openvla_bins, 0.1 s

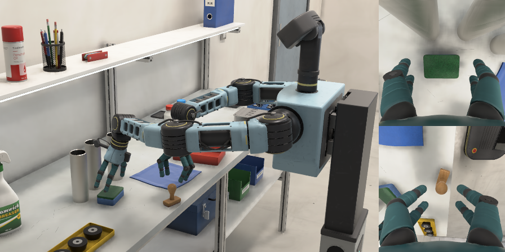R -53 171 1770, -15 97 17, 88 21 -42, 55, tips 19 -35 131, 19 35 131, -19 36 131, -19 -36 131. L -279 186 1799, -28 88 39, 30 -30 91, 112, tips 19 66 131, 19 -66 131, -19 -66 131, -19 66 131. Camera 839, 1 -95 -32

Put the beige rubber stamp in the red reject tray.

127 135 130 128 128 128 125 128 128 128 128 128 128 128 128 128 128 128 128 127 137 131 128 128 128 255 128 128 128 128 128 128 128 128 128 128 128 128
